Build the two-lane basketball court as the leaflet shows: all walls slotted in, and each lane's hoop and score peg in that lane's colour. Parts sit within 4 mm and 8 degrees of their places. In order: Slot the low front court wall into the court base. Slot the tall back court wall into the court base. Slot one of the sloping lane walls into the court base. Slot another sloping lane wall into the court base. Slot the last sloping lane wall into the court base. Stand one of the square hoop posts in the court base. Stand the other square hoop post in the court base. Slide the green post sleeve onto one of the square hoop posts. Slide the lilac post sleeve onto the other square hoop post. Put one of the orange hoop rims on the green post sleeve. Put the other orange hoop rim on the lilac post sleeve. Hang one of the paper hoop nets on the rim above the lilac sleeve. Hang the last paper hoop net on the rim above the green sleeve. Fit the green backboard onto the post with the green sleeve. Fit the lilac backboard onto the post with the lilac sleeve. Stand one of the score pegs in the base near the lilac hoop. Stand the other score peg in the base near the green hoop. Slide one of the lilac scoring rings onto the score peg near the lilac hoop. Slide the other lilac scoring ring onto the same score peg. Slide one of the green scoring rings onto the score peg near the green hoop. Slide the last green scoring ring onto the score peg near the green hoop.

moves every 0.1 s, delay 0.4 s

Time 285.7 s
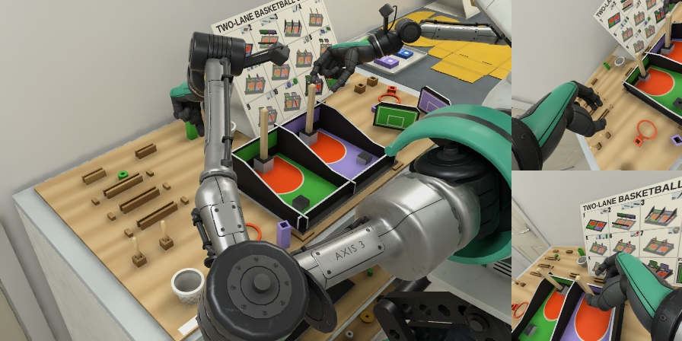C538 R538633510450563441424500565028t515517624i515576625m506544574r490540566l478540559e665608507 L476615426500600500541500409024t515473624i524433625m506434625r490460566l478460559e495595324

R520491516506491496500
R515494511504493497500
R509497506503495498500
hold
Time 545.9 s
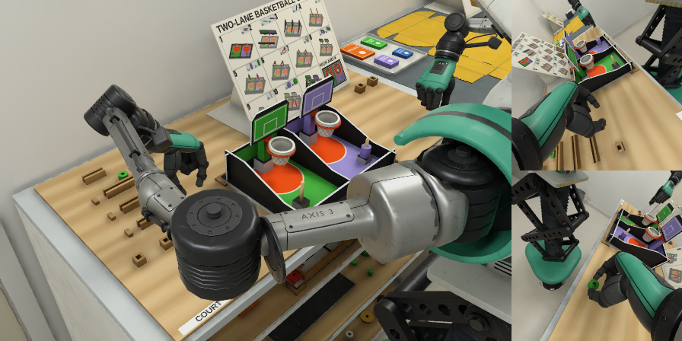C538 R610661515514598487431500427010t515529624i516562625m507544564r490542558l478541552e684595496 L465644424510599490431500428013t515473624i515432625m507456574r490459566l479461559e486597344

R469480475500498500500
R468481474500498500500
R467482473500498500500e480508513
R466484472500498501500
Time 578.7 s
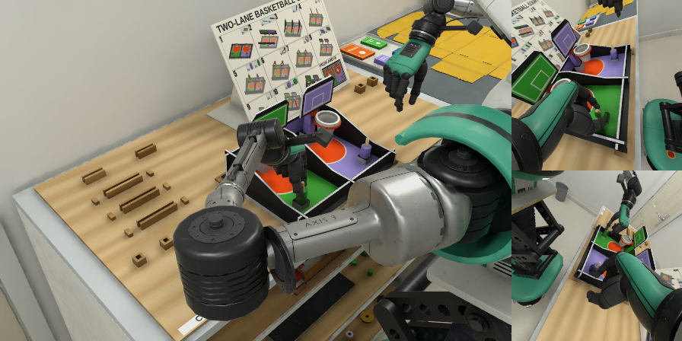C538 R581640494507599492424500435018t515524624i515570625m506544574r490540566l478539560e676600502 L519659441525597493478499403009t515470624i515436626m507457573r490459565l479460558e487598339

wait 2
Lt500499500i500501500
Lt500499500i500501500
Lt500501500i500499500
L500500500t500502500i500498500
Lt500503500i500497500
Lt500504500i500496500
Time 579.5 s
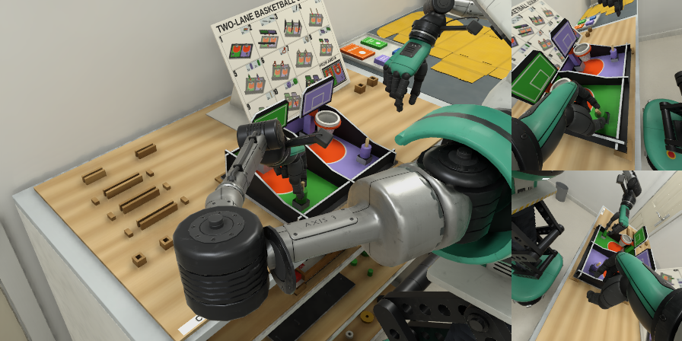C538 R581640494507599492424500435018t515524624i515570625m506544574r490540566l478539560e676600502 L519659441525597493478499403009t515470624i515436626m507457573r490459565l479460558e487598339

Lt500506500i500494500l500500501
Lm500500501r500500501
hold
Li500500499
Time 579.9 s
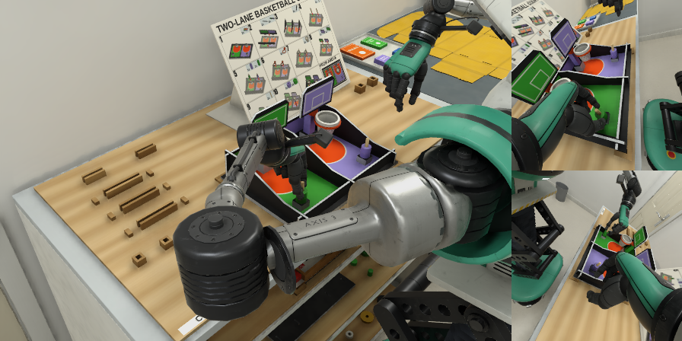C538 R581640494507599492424500435018t515524624i515570625m506544574r490540566l478539560e676600502 L519659441525597494478499403013t514473624i515433626m507457573r490459565l479460558e487598339

hold
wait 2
L500500500
hold
hold
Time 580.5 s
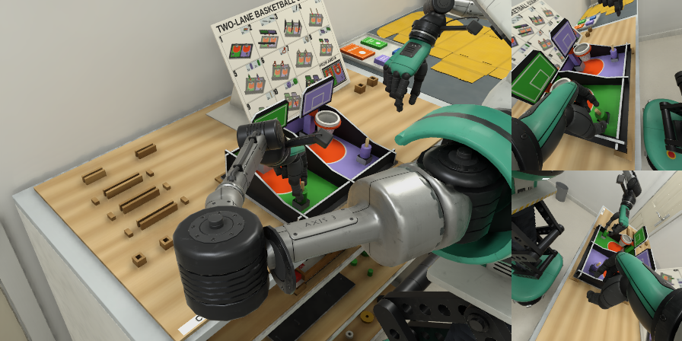C538 R581640494507599492424500435018t515524624i515570625m506544574r490540566l478539560e676600502 L519659441525597493478499403020t514478624i515429625m507457574r490459566l479460559e487598339

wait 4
L500496500
L500491500
L500486500
L500483500
L500481500
L501481500
L500481498500501500500
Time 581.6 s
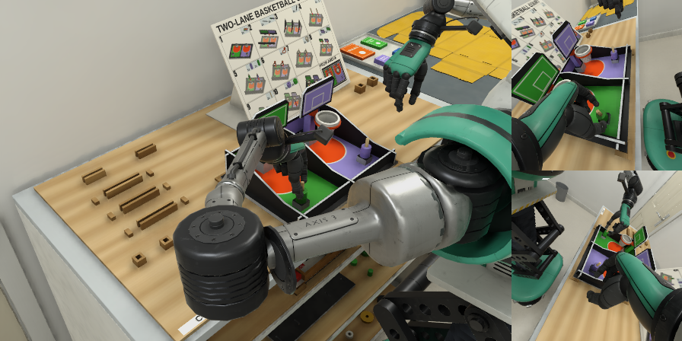C538 R581640494507599492424500435018t515524624i515570625m506544574r490540566l478539560e676600502 L519656441525597494478499402020t514478624i515429625m507457574r490459566l479460559e487597338

L496481496e502492496
L488485489500504501500
L479489482501507502500
L475492478501508502500
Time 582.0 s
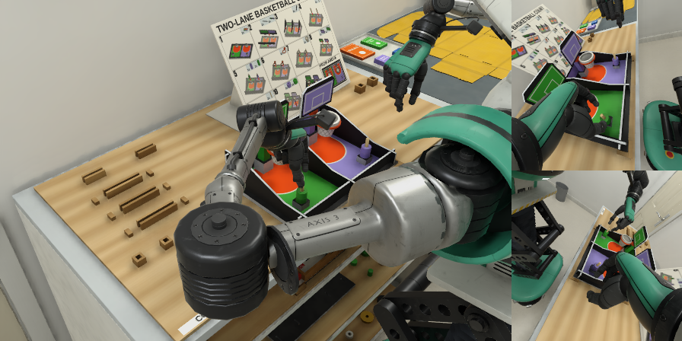C538 R581640494507599492424500435018t515524624i515570625m506544574r490540566l478539560e676600502 L519647441525597494477499403020t514478624i515429625m507457574r490459566l479460559e488596337

L473493477501508502500
L472493478501508503500
L470493480501509503500
L467494483501509503500
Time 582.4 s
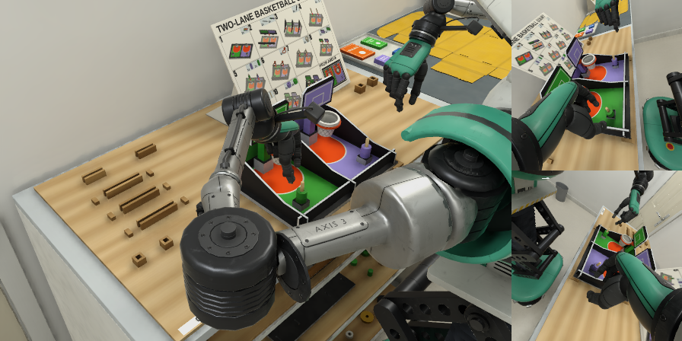C538 R581640494506599492424500435018t515524624i515570625m506544574r490540566l478539560e676599502 L510642433521597493468500405020t514478624i515429625m507457574r490459566l479460559e490594331

L465495485501509502500
L463495487501509502500
L462495489501510503500
L462496489500510503500
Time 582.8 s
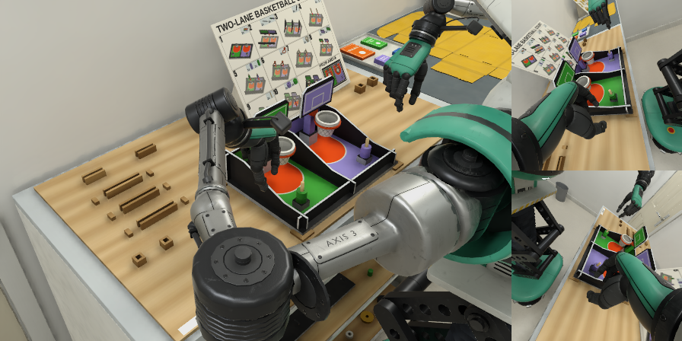C538 R581640494506599492424500435018t515524624i515570625m506544574r490540566l478539560e676599502 L496639424516598493456501410020t514478624i515429625m507457574r490459566l479460559e493594326

L463496490500509503500
L471496492501507502500
L480497494501505501500
L490499496500503501500e498496504
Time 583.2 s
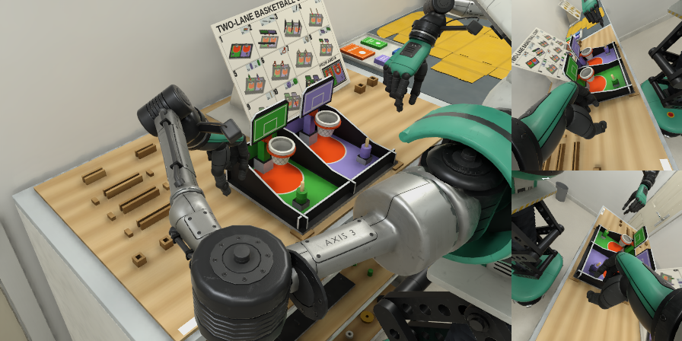C538 R581640494506599492424500435018t515524624i515570625m506544574r490540566l478539560e676599502 L482638420512599493445501416020t514478624i515429625m507457574r490459566l479460559e492594328

hold
L500499500
hold
hold
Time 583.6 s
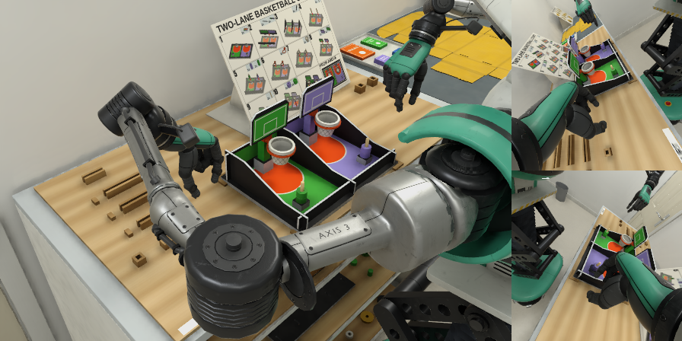C538 R581640494507599492424500435018t515524624i515570625m506544574r490540566l478539560e676599502 L472636417510599493439500421020t514478624i515429625m507457574r490459566l479460559e490594331

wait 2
R504497503t500497500i500503500 L500499500t501503500i500496500
R509495506t500492500i500509500 L499497499t501509500i500491500
R513493510t500487500i500514500 L499496498t501514500i500486500
R516491513t500484500i500516500 L499495498t500515500i500486500
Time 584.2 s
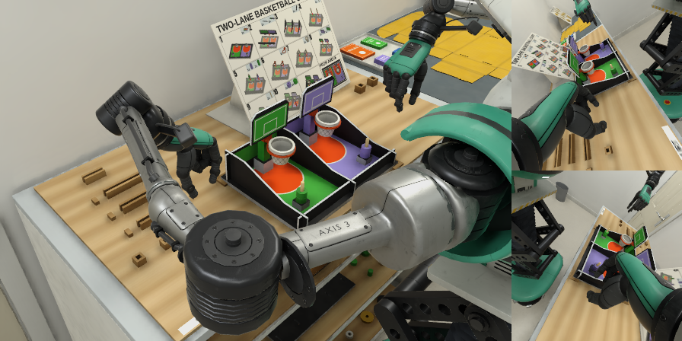C538 R581640494507599492424500435018t515524624i515570625m506544574r490540566l478539560e676599502 L472636417510599493439500421020t514478624i515429625m507457574r490459566l479460559e490593331

R517490514t500488500 L498495498
R516489514 L497495498
R516489514 L498495498
R516490513 L498495498
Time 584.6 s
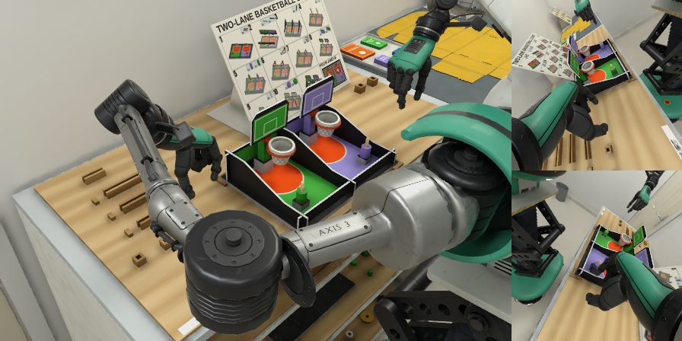C538 R585637497506600492424500435033t515514624i515581626m506544574r490540566l478539560e680596499 L472635417510599493439500421036t515488624i515418625m507457574r490459566l479460559e490593331

R514493511 L498496499
R509495507 L499497499
R504497504
hold
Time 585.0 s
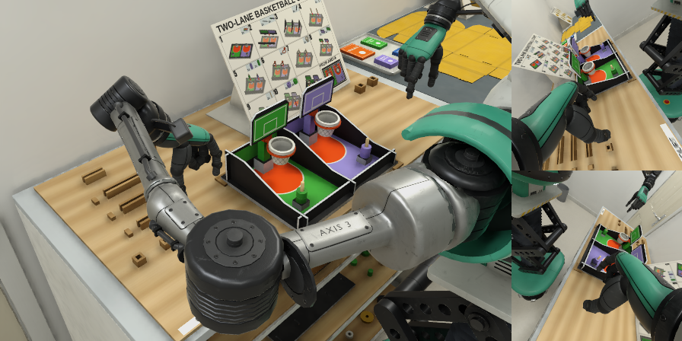C538 R592633503506600492424500435047t515505624i515589626m506544574r490540566l478539560e683593496 L471633416509599493439500421047t515496624i515411625m507457574r490459566l479460559e491593331

hold
hold
hold
hold
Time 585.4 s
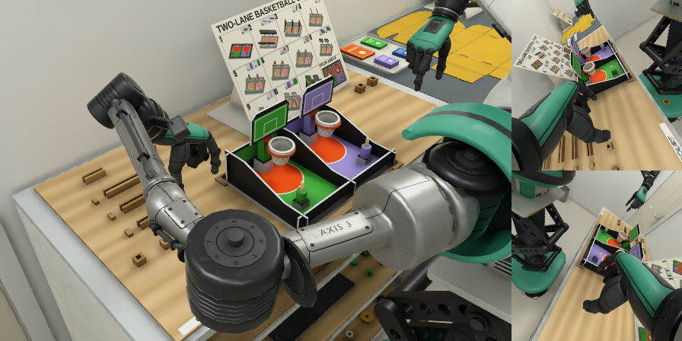C538 R596631506506599492424500435047t515504624i515589626m506544574r490540566l478539560e684592496 L470632415509599493439500421047t515496624i515411625m507457574r490459566l479460559e491593331

hold
hold
hold
hold
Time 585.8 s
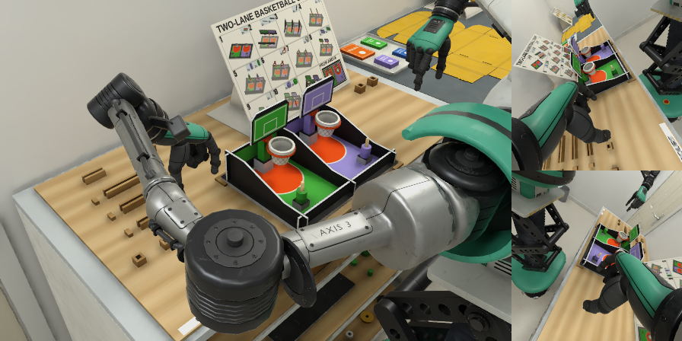C538 R596631506506599492424500435047t515504624i515589626m506544574r490540566l478539560e684592496 L470632415509599493439500421047t515496624i515411625m507457574r490459566l479460559e491593331

hold
hold
hold
hold
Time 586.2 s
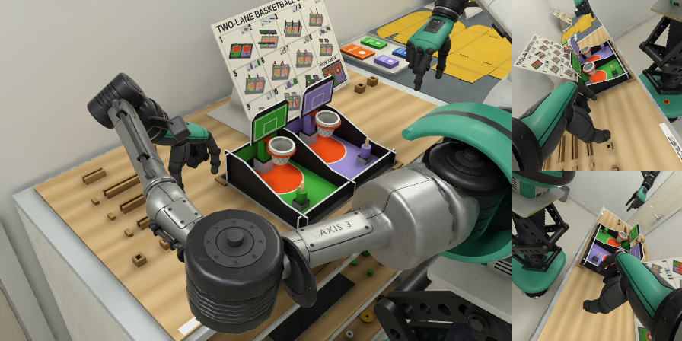C538 R596631506507599492424500435047t515504624i515589626m506544574r490540566l478539560e684592496 L470632415509599493439500421047t515496624i515411625m507457574r490459566l479460559e491593331

done
